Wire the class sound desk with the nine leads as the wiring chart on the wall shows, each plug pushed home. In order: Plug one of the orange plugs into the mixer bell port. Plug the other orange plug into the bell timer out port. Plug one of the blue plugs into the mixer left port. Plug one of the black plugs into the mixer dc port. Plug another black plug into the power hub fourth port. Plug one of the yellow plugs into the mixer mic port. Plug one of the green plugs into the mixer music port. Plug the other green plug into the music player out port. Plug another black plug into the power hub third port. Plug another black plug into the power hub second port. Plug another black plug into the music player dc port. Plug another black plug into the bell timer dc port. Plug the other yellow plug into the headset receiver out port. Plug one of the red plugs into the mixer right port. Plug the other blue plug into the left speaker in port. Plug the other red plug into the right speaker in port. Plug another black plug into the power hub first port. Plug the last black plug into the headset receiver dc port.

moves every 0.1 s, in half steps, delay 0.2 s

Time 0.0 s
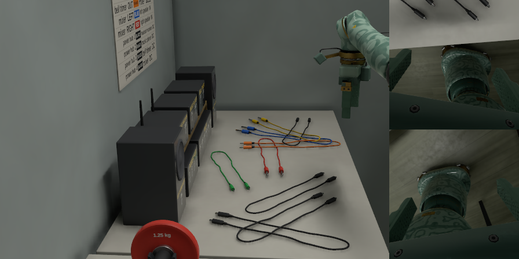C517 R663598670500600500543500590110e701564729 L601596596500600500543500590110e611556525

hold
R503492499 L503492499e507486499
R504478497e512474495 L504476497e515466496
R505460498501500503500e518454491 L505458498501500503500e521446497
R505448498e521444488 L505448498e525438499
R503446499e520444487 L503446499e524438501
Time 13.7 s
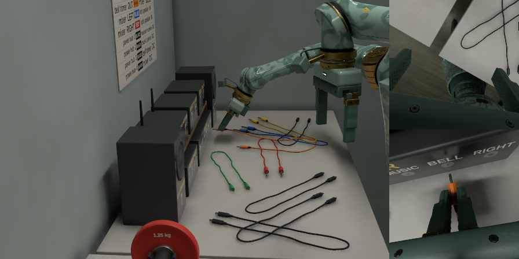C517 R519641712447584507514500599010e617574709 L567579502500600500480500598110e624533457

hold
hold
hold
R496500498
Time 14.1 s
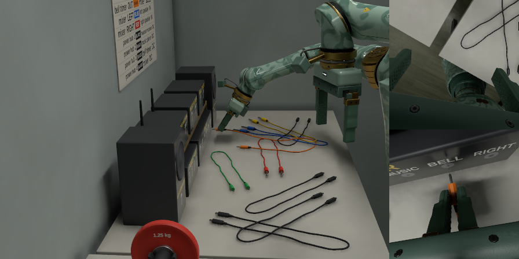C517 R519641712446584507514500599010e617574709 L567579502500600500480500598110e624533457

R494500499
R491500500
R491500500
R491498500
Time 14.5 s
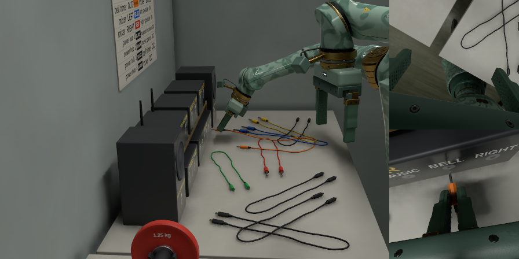C517 R518642712447584507514500599010e616574708 L567579502500600500480500598110e624533457

R490498502
R490498502
R490498502
R490498502
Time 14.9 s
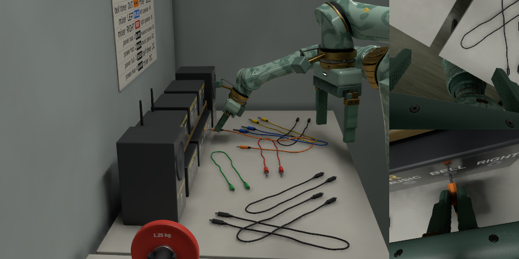C517 R516642712447584507514500599010e615575708 L567579502500600500480500598110e624533457

R488500501
R488500501
R488500501
R486500502
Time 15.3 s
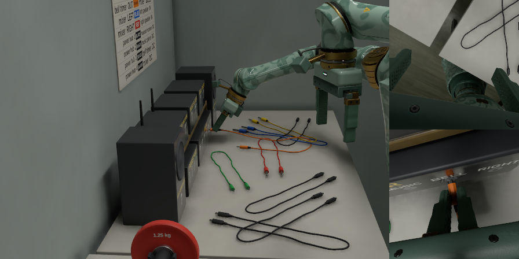C517 R514642712447584507514500599010e613576707 L567579502500600500480500598110e624533457

R483500503
R483500503
R486500502
R486500502
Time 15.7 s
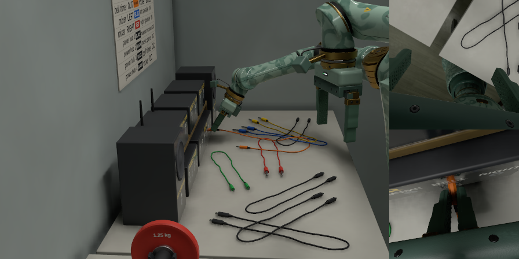C517 R512642713447585507513500599010e611576707 L567579502500600500480500598110e624533457

hold
hold
R492500503
R497500501500502504520
R498500499
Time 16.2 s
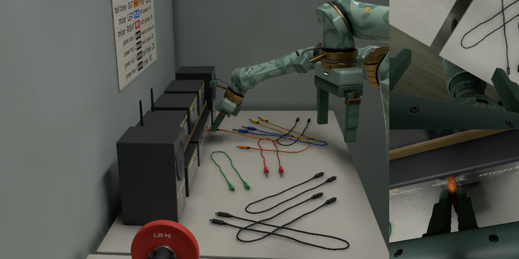C517 R512642713448585507513500599010e610577707 L568579502500600500480500598110e624533458

R498500499501500503500
hold
R504496500
R514486498
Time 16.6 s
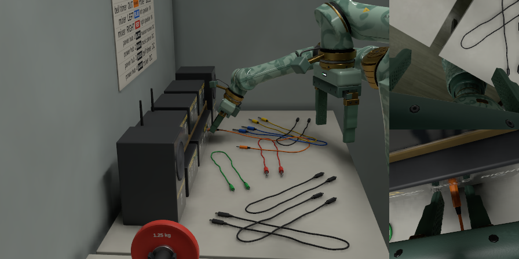C517 R512642712447584507514500599030e611576707 L567579502500600500479500598110e624533457

R525472495
R540458486501504498500
R555454474500510496500
R563468453499518493500
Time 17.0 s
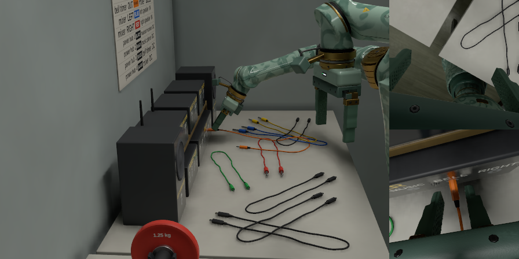C517 R515639712446584508514500599030e614575708 L567579502500600500480500598110e624533458

R565488436497524492500
R565502427496526489500
R563510426495526488500e511498501
R557524435496522491500e500508500
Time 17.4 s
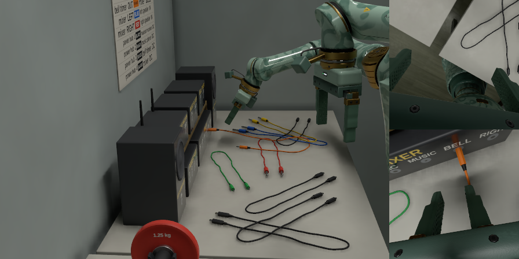C517 R528632702451586514526500597030e624570710 L567579502500600500480500598110e624533458

R548534444497516492500e496506500
R534534459
R521532470499502497500
R510516485
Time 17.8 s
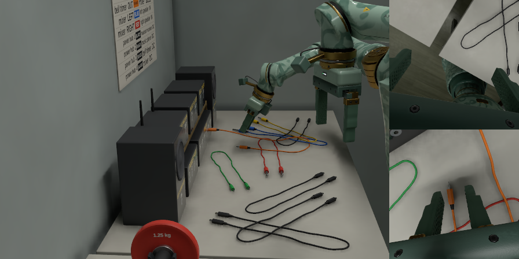C517 R540636688459589519541500591030e625570710 L567579502500600500480500598110e624533458

hold
hold
R500500500
R500502500
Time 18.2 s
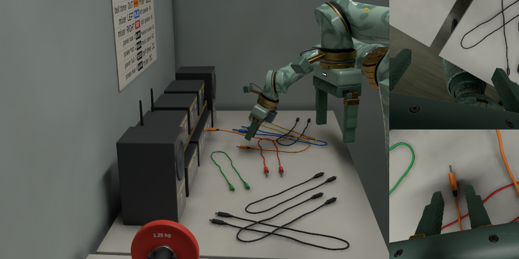C517 R542641684460590519542500591030e624570710 L567579502500600500480500598110e624533458

R495512502500502500500
R489522504
R486530506500504500500
R486532506
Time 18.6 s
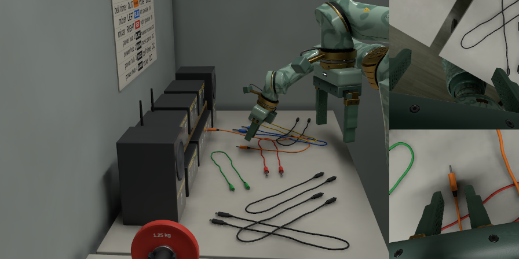C517 R542642684460590519543500590030e623571710 L567579502500600500480500598110e624533457

R487528505500502500500
R489520504500502500500
R495512502
hold
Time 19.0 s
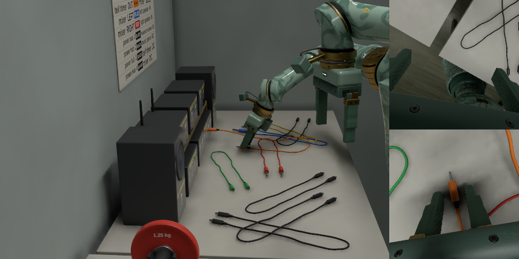C517 R538649686461590520545500589030e619573709 L567579502500600500480500598110e624533457

hold
hold
R503500499500500500470
hold
hold
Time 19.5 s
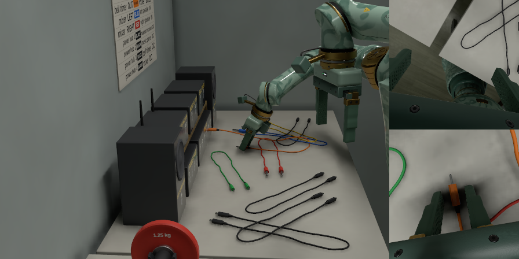C517 R538650686461590520545500589030e617574709 L567579502500600500480500598110e624533457

R500500500
R500496500
R503480499
R504456502
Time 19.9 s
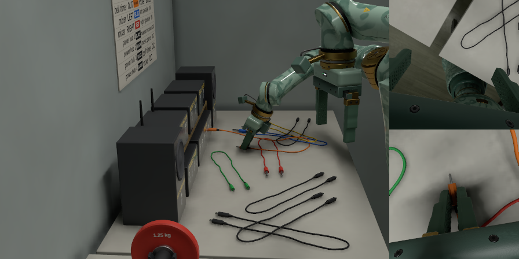C517 R538650686461590520545500589010e618574709 L567579502500600500480500598110e624533457

R503432517500496500500
R499418533501490503500
R490420555501484503500
R481428575502480501500
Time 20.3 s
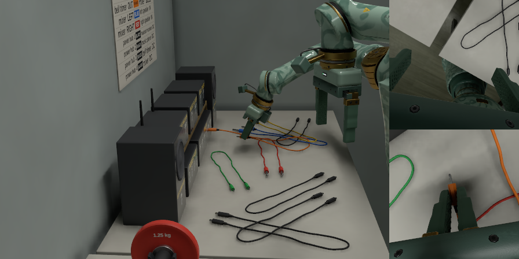C517 R538639688460590519543500590010e621571709 L567579502500600500480500598110e624533458

R475434581501480503500e521498502
R474438583501478503500e513506502
R472440584501478503500
R462444581501480503500
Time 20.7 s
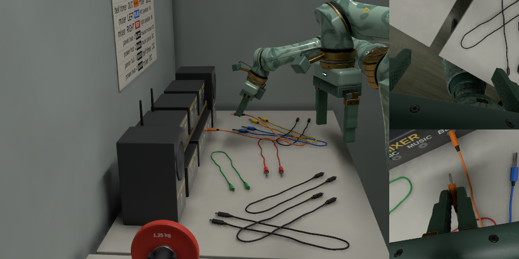C517 R534624704456589513529500596010e628568710 L567579502500600500480500598110e624533457

R444460568502484501500
R431478548504488502500
R435492528
R452498512
